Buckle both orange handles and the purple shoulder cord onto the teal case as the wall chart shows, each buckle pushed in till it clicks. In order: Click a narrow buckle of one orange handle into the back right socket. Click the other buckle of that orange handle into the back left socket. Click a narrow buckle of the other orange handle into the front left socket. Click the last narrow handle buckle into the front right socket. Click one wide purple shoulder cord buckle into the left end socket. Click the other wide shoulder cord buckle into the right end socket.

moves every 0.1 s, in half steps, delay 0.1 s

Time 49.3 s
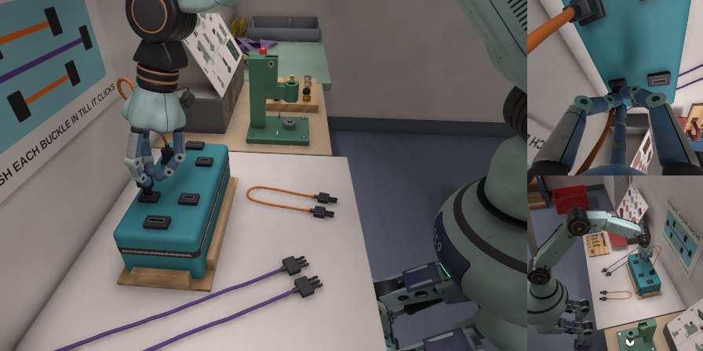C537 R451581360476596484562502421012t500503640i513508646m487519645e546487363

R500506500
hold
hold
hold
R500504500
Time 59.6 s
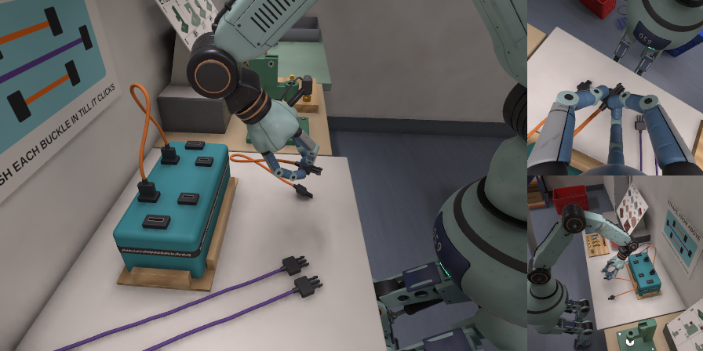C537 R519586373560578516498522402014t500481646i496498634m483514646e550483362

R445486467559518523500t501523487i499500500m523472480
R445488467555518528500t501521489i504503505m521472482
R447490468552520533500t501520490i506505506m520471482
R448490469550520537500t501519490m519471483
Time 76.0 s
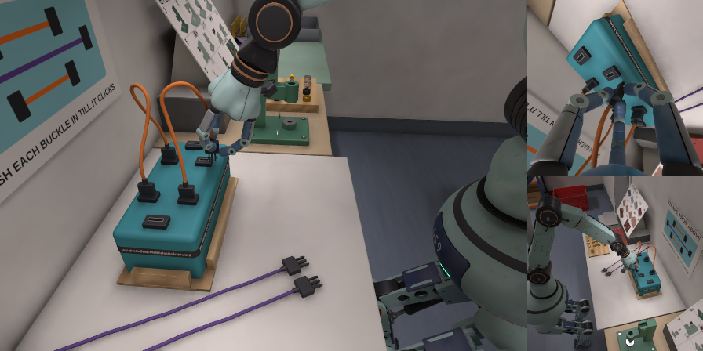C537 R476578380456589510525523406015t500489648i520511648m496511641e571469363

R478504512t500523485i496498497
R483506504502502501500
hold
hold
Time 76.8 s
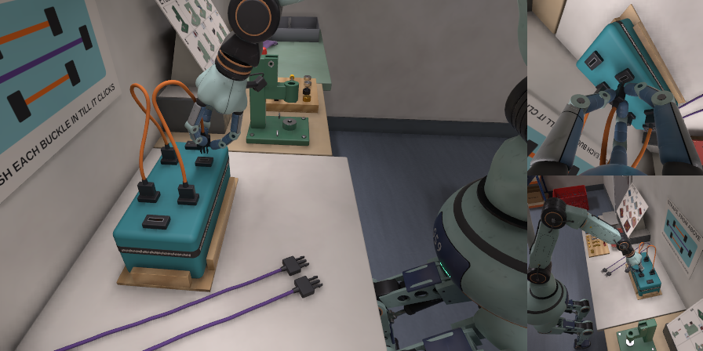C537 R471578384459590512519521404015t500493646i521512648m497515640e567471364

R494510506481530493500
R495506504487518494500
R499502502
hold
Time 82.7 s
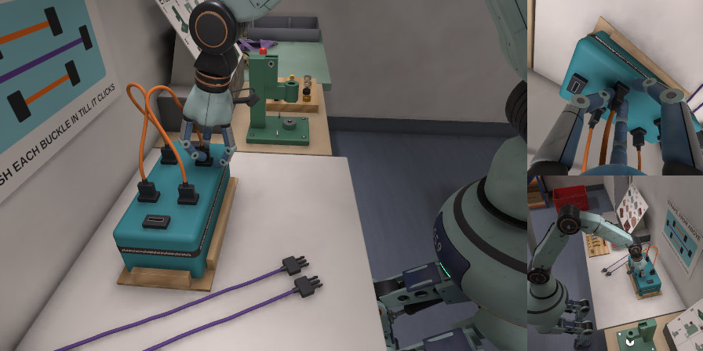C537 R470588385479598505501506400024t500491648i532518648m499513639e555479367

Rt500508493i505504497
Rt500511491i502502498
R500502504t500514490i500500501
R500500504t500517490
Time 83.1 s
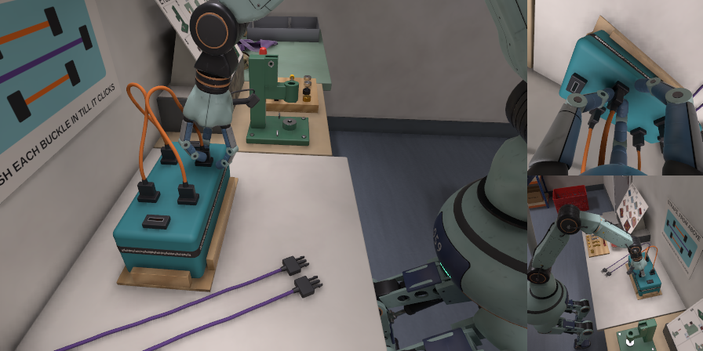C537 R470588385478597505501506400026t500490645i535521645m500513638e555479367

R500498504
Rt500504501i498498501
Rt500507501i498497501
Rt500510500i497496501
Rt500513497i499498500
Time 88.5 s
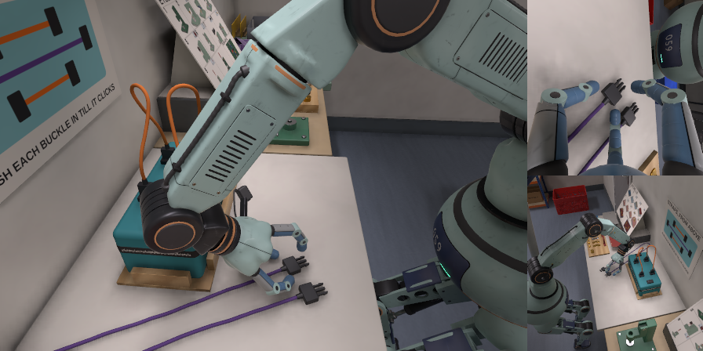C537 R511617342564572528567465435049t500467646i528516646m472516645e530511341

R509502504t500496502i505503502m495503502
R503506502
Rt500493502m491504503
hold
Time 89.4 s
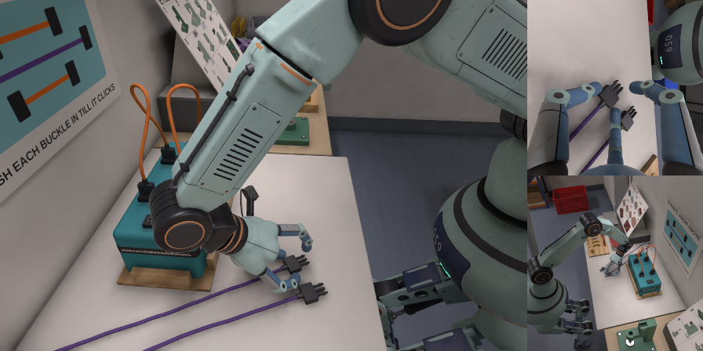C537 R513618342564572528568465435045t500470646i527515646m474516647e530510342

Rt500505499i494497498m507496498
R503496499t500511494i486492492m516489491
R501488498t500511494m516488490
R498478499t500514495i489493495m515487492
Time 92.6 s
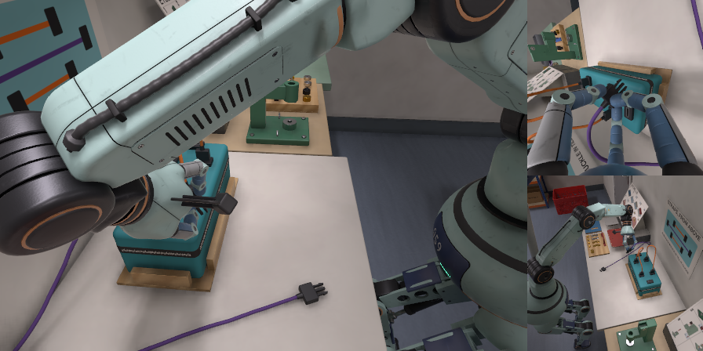C537 R472577335516569570439563452016t500477646i500500636m481515646e537506328

R457492504520534551500t501523488i499499499m517473485
R461494501517530547500t501520490i502501501m514474488
R467496500515526540500t501514494i507504504m508480493
R471502505508518529500t501514494
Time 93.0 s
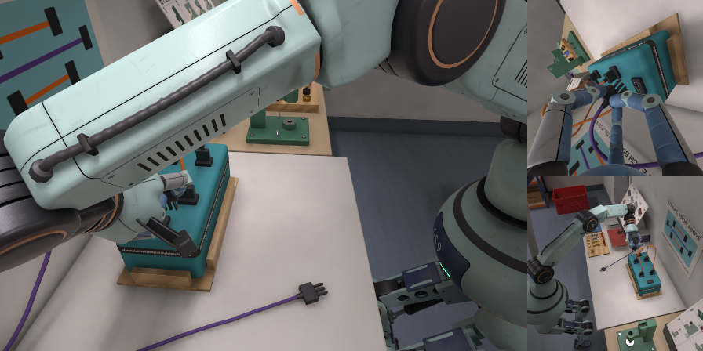C537 R463575335510564576411540478016t500477645i500500636m480515646e533514325

R470508509503510518500t501514494
R475518513499506509500t501513494m512481491
R481524514500504504500t501513495m513482491
R489516510
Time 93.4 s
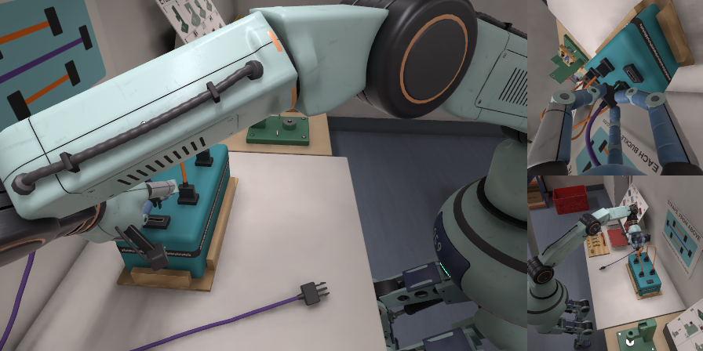C537 R457578338509564576405529487023t500477646i507504640m477513647e530521325

hold
hold
hold
hold
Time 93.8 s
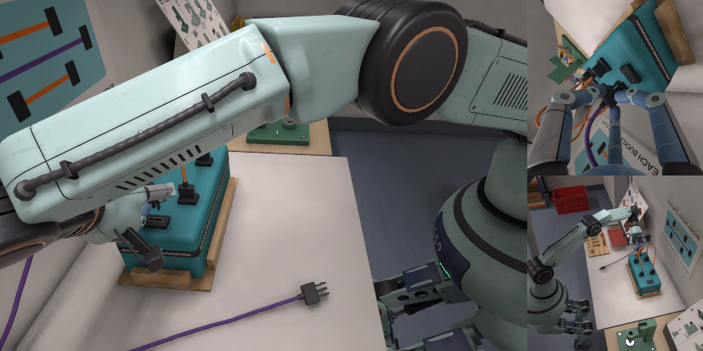C537 R456579338509564576405528487023t500477646i507504640m477513647e529523325

Rt501513495m514483491
hold
hold
R501504498493490496500
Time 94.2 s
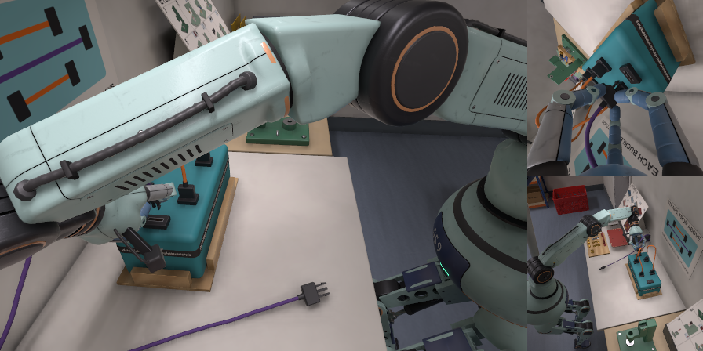C537 R456579338509564576405528487023t500476646i507504640m477513647e529523325

R503510495488480490500
R503510495486476489500t501514494i498499499m517482490
R503508495485476490500t501513495i499500500m515483491
R502506497490484494500t501515494i496498498m519481488
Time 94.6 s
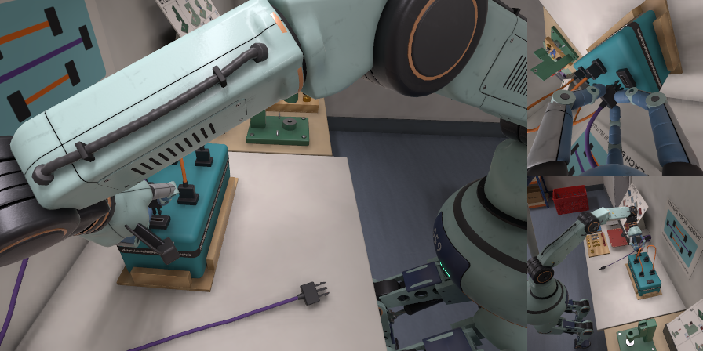C537 R456581337503570572410533471022t500476646i507504640m477513647e531517327

Rt501518492i494497496m522479485
Rt501517492i496497497m521480486
Rt501513494i503502501m513483491
Rt501513495i505503504m511482492
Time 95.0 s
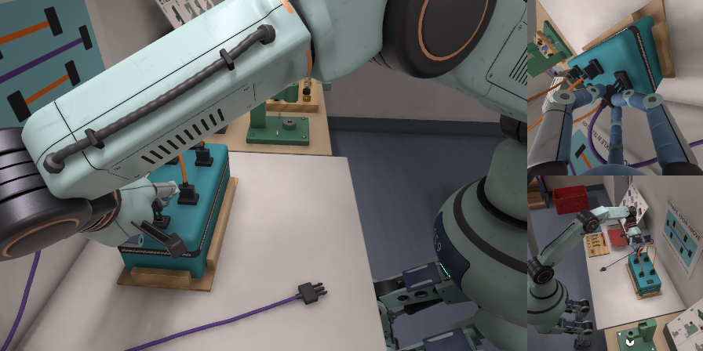C537 R457582337501572570412534466018t500476646i502501637m480514646e533513328

Rt501514494i505503503
Rt501514494
hold
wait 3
R495502504504510505500t501515494i499500500m510481492
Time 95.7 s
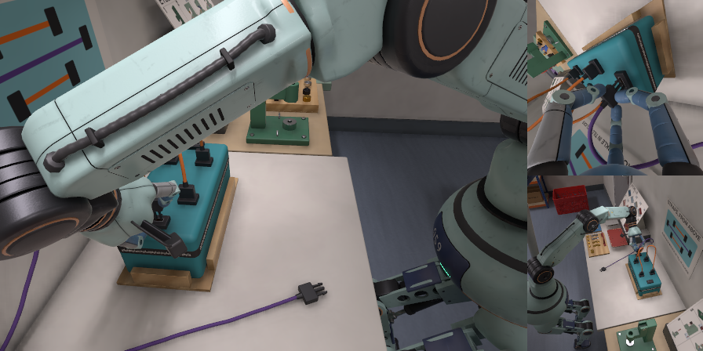C537 R457582337501572570412534466022t500476646i507504640m480514646e533513328

R493506507506520509500
R497508505
R499508502
R500508500502500501500
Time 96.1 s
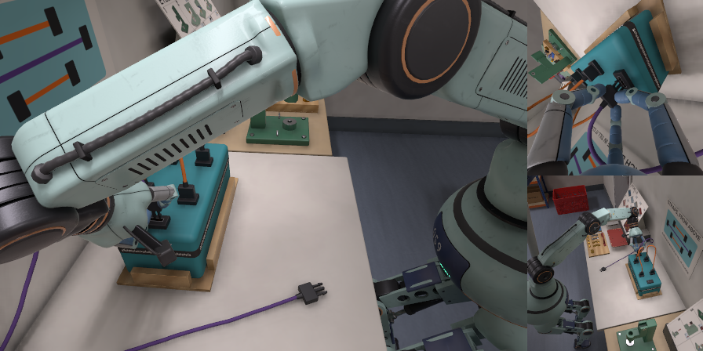C537 R456583338504570571408531475022t500476646i507504640m479513646e531517327

R500510500
R500510500t501517493i497498498m515480489
Rt501520491i494496496m520479487
Rt501522489i491494493m523477483
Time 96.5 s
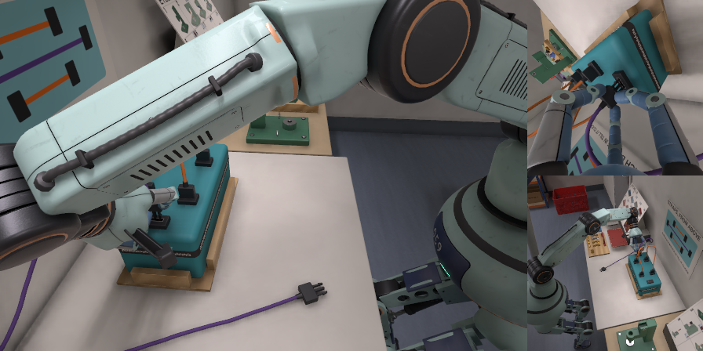C537 R456583338504569572408531475022t500476646i506504640m478513646e530518327

Rt501525488i491494493m526476481
Rt501527486i491495493m529474478
Rt501527485m529473476
Rt501527485i497498498
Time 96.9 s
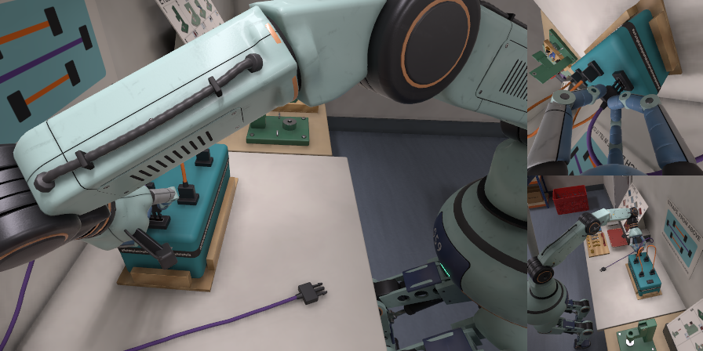C537 R456583338504569572408531475019t500477646i496498632m479514646e530518327

R500506500496498500500t501525486i500500501m528472477
R500502500491496499500
R502498501489496498500
R503498499489494498500
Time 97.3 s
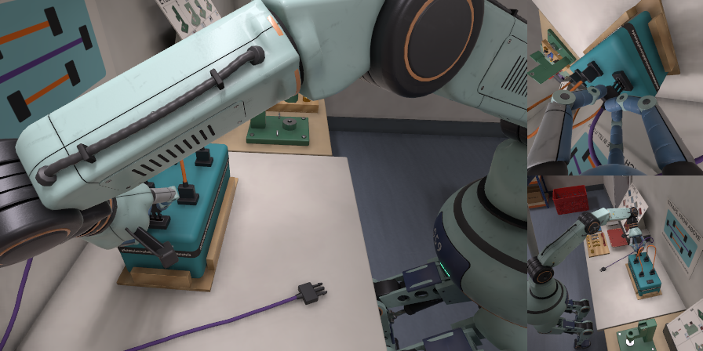C537 R456583338503571570409531473020t500478645i494496631m481515646e531516328

Rt501525487m526470478
Rt501523488i502501501m523471480
R498500499t501517493i508505506m514473487
Rt501511496i514508509m507478493
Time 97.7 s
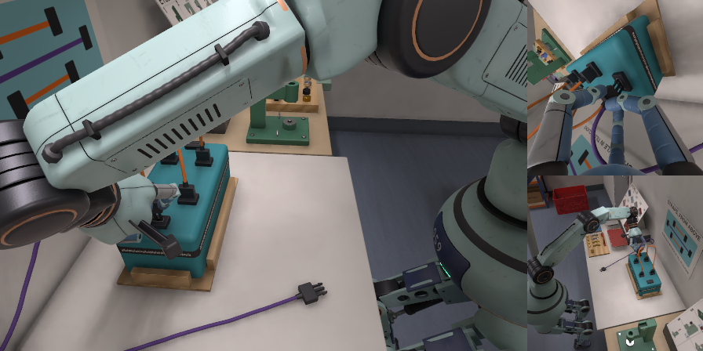C537 R456583338502574567410530470019t500478645i494497632m483516645e532513329

Rt501512496i513508509m506480494
Rt501513495i509505505
Rt501514494i503502501
hold
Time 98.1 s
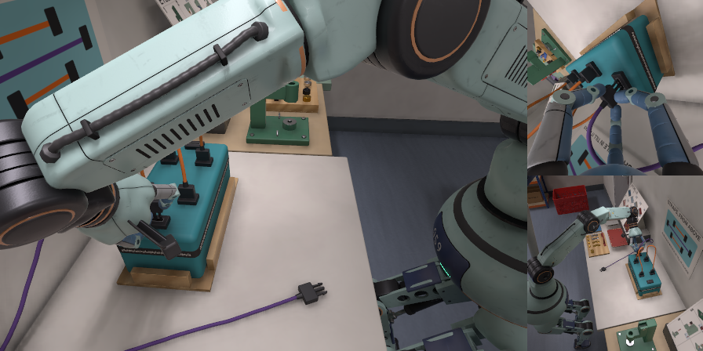C537 R456583338502574567410530470023t500476647i507504641m479513646e532513329

Rt501515494i499499499
R500502500502502501500t501515494i499499499m511483492
R498504499505504503500
R498506499503504502500
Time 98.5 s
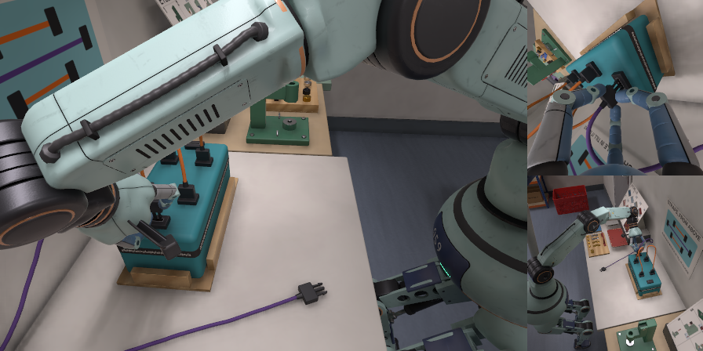C537 R456583338502574567409530470023t500476647i508504640m478513647e532514329

R498508499502502501500
R499508502t501516493i498499499m513481491
Rt501518492i495497497m517479488
Rt501521490i492495495m520478485
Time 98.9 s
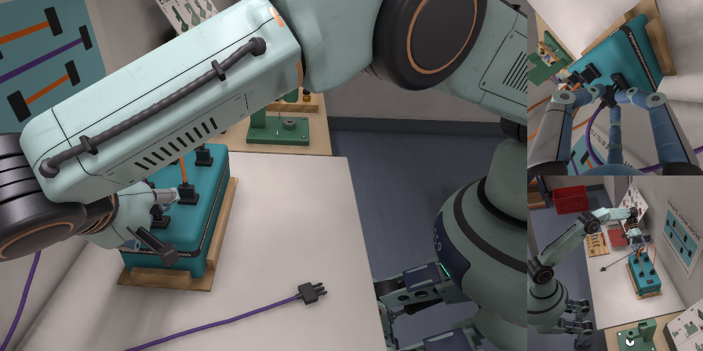C537 R456584337503573569409530473022t500476647i507504640m479513647e531516328

Rt501524488i490495493m524476482
Rt501526486i491495493m526475480
Rt501528484i492495494m528473477
R498506499t501527486i496498498m526472478
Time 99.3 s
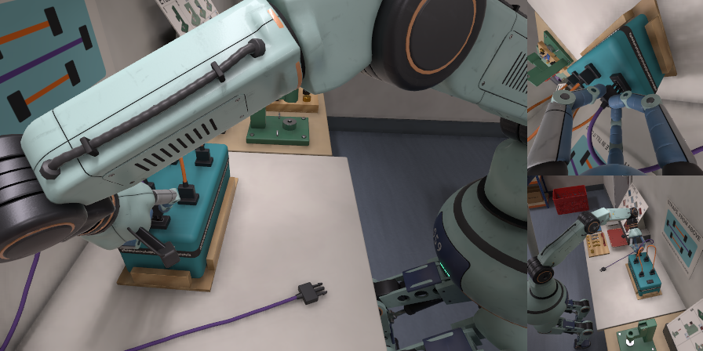C537 R456585338503573569409530473018t500477646i497499633m480514646e531516328

R498512499497500501500t501525487i499499500
R500514500t501524487i501501502
R499516502497500501500t501524488m524471479
R499516502t501524488i502501501
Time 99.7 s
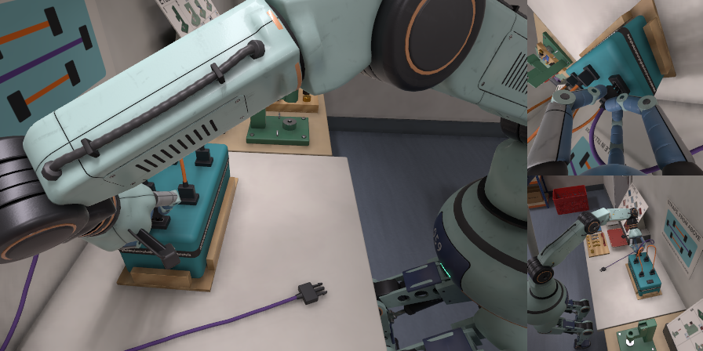C537 R456586338503573568408529473020t500478645i494497631m481515646e531516328

R499516502497498501500t501523488m523471480
R497518501t501523488
R497520501t501523488
R498522499498500499500t501525487i499499499m525471478
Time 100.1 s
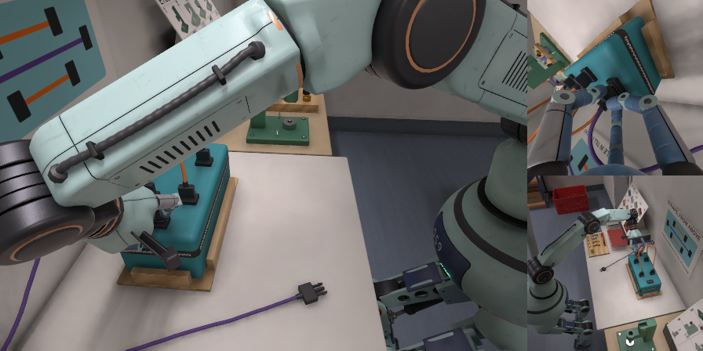C537 R456587338502574567408528472019t500477645i496497632m480514646e531516329

R498520499t501526487i498499499m526471478
R497522501t501527486m527472477
R499526502m533479477
R497502501500500500500
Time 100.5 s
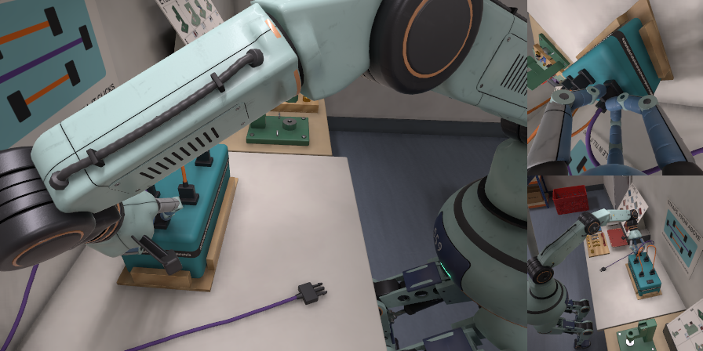C537 R456589337502574567408528472020t500477645i494497631m480513646e531517328

R498502499498500499500
hold
R497506498
hold
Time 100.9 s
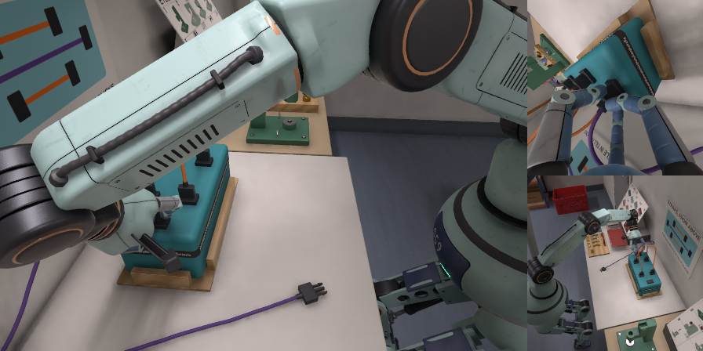C537 R456588338503574567408528473020t500478645i494497631m482516646e531516329

Rm529475477
Rt500525487i501500501m528476479
R498504496
R498500499
R498498499t500524488i502501501m527476480
hold
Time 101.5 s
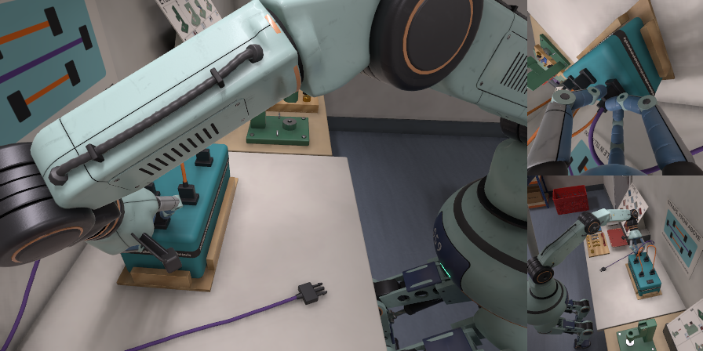C537 R456588338503574567408528473019t500478645i495496632m482516646e531516329

Rt500522489m525475481
hold
Rt500520490i501501501m525480483
R498500496t500509496m511490494
Rt500499500i501500500m499500500
R497498491t500498500i502501500m498501500
R497496486t500496500i503502500m497502500
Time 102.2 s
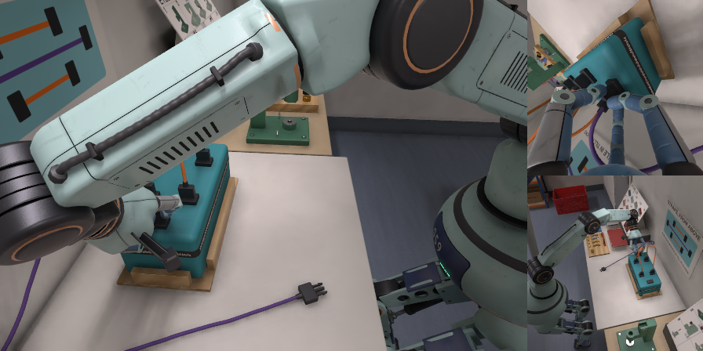C537 R456588338503574567408528473019t500477646i497498633m482517646e531516329

R502488475498496499500t500491500i519511508m491503500
R505478463497492501500t500489500i524514511m492501501
R518476457498488496500t500494501i524514511m493499501
R537482457499484487500i517510507
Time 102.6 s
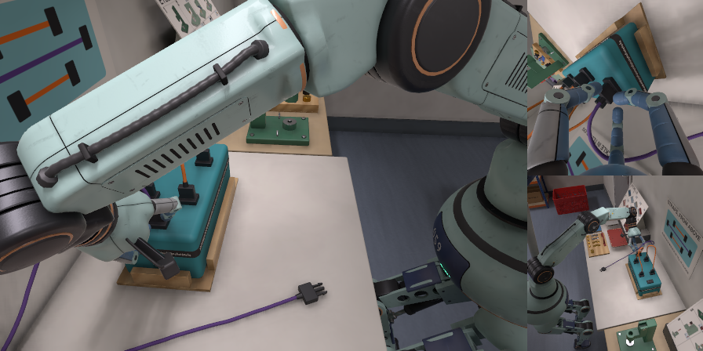C537 R456585332501575566409528469034t500468646i510505639m475519646e532515326

R544494469496478473500t500502500i510506503m498498500
R541506484490472460500i506503502
R539514494486468451500t500501500i503502501
R538516500486466448500
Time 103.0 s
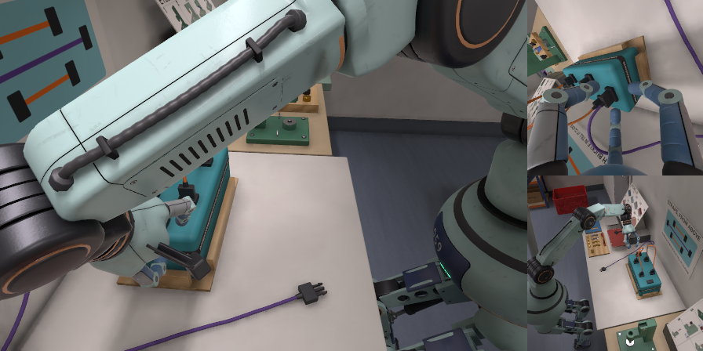C537 R465584325504577564422542454049t500467646i527515646m472517647e536509325

R538516500483464449500i501501500
R538516500480466449500
R539518502479466451500
R538518500478464453500
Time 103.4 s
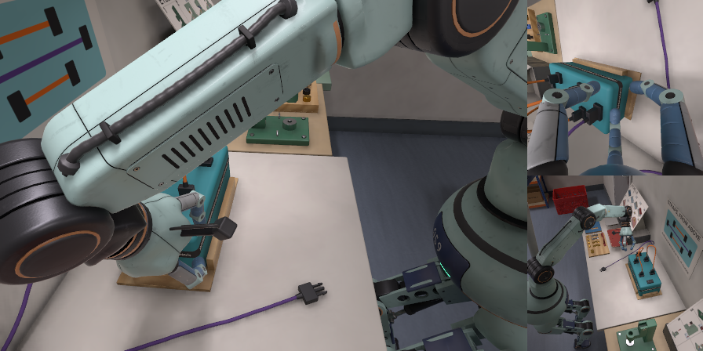C537 R474587325518580557458559431050t500467647i528516646m471516647e536508327

R537514498475464453500
R538514496473464454500
R540514497470466455500
R539516499469466456500
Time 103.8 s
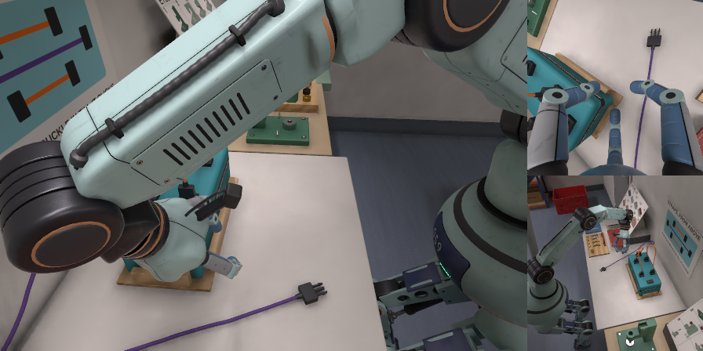C537 R483591325532581550500552415050t500467647i529517646m471516647e535507329

R539516499466466457500
R540518500466468457500
R542520501465470458500
R542522501462470459500
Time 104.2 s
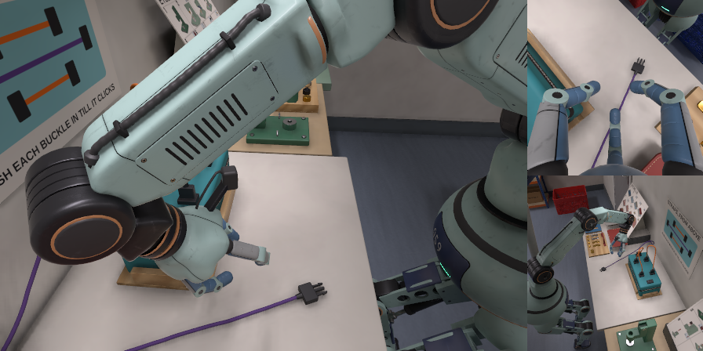C537 R492594324547578540536524410050t500467647i529517646m471516647e534508331

R542522501459470460500
R544522502458472461500
R543526504462476464500
R543532504468482468500
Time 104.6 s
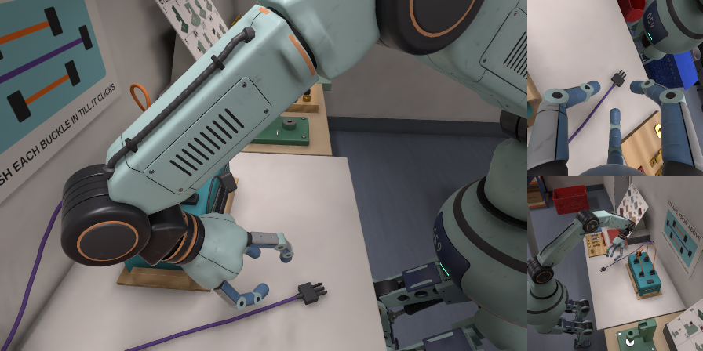C537 R504599324564571529559479422050t500467647i529517646m471516647e532511334

R537540502483490475500
R531548503496496481500
R523546505503498488500
R514538504503500492500
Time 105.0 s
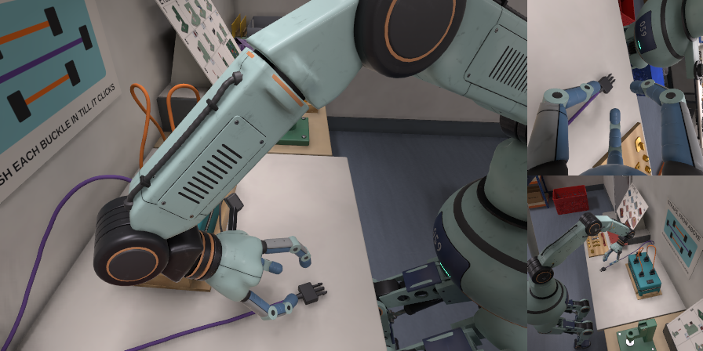C537 R511607325574562526558461429050t500467647i529517646m471516647e529516334

R506524502
R502510501501500498500
hold
hold
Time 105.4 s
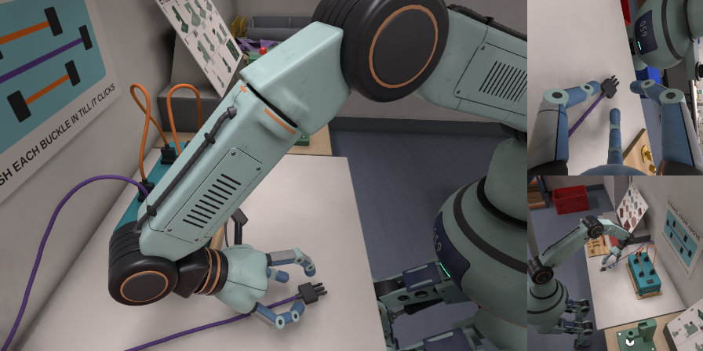C537 R513613326576559527557460428050t500467647i529517646m471516647e527521333

R517508506
R533518512
R532518513
R521516508
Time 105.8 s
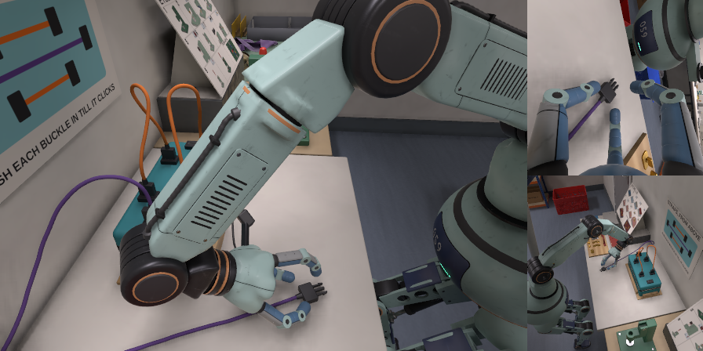C537 R516615327576559528557460428050t500467647i529517646m471516647e528519333

R509514504
R504510500
R501506498
hold
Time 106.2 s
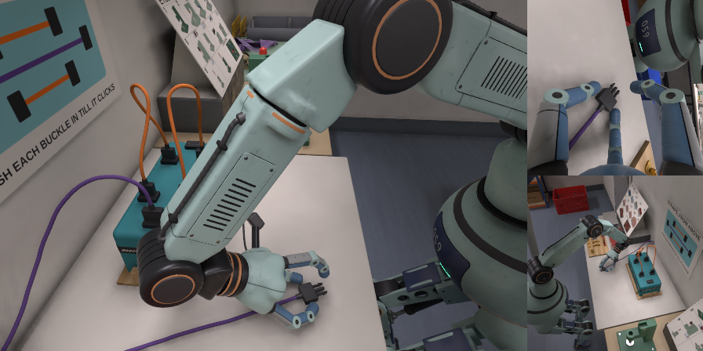C537 R519617328576559528557460428050t500468646i529517646m471516647e528519334

Rt500498500
hold
Rt500504500i495497500m505497500
Rt500510501i490494500m510494500
Rt500510501i490494500
R502500501t500504499i494496498m506496498
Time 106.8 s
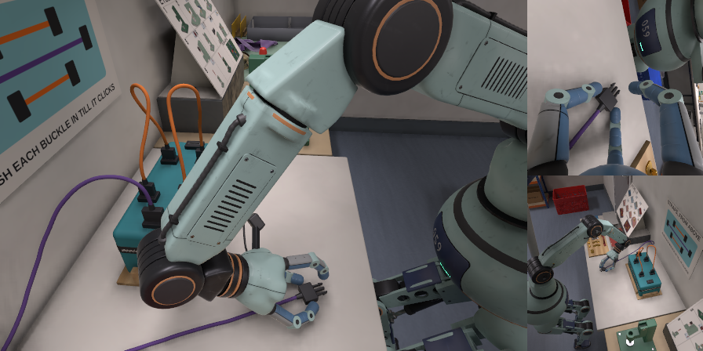C537 R519618328576559528557460428041t500472646i525515647m475514647e528519333

R502496501t500511494i486492492m516489491
R500486500t500518490i479488486m524484484
R500478500t500513494i489494494m515488492
R500470500t500510496i498499500m508487495
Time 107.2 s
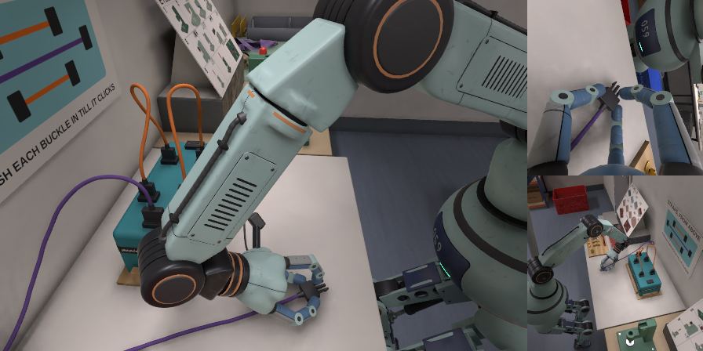C537 R520616328576559528557460428024t500476645i510506640m483516645e528518334

R500466500i505503504m502484497
R500476500m502483496
hold
hold
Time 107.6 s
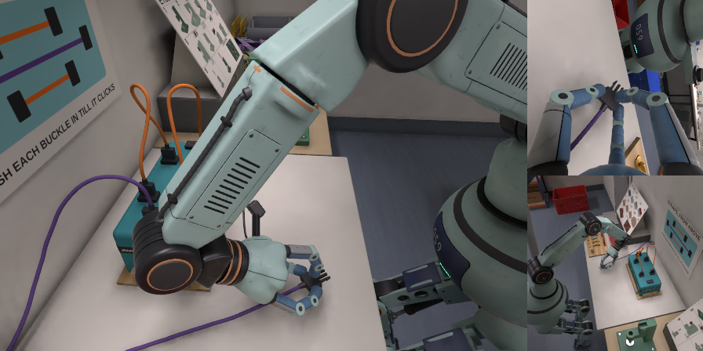C537 R520610328576559528557460428022t500475646i508505640m483515645e530514334

Rm508485494
hold
hold
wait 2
R500484512500502504500
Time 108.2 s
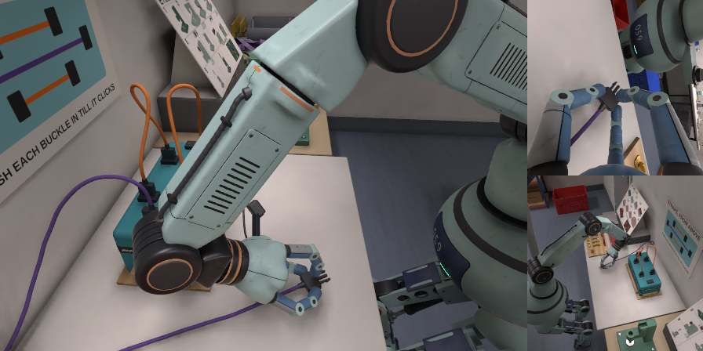C537 R520610328576559528557460428024t500475646i509505640m480514645e530514334

R498468525501504510500
R495464534505498522500m508484494
R492466538507488533500
R488468545509480546500t501514494i496498498m512482492
